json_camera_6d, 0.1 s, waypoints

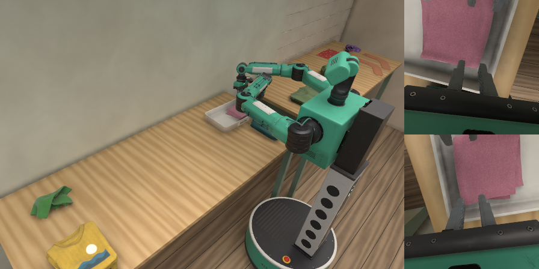R 266 -256 2059, -2 91 41, -69 29 -66, 24. L 337 -207 2004, -31 71 63, 69 -29 66, 24. Base. Camera 1946, 6 -78 -62
{"right": {"position": [0.266, -0.256, 2.059], "rotation": [0.721, 0.295, -0.627, -0.693, 0.285, -0.662], "gripper": 0.024}, "left": {"position": [0.337, -0.207, 2.004], "rotation": [-0.649, -0.645, 0.404, 0.695, -0.286, 0.660], "gripper": 0.024}, "base": [0.000, 0.000, 0.000]}

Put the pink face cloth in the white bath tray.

{"right": {"position": [0.259, -0.283, 2.012], "rotation": [0.701, 0.307, -0.643, -0.713, 0.320, -0.624], "gripper": 0.024}, "left": {"position": [0.320, -0.234, 1.957], "rotation": [-0.652, -0.640, 0.406, 0.709, -0.326, 0.625], "gripper": 0.024}, "base": [0.000, 0.000, 0.000]}
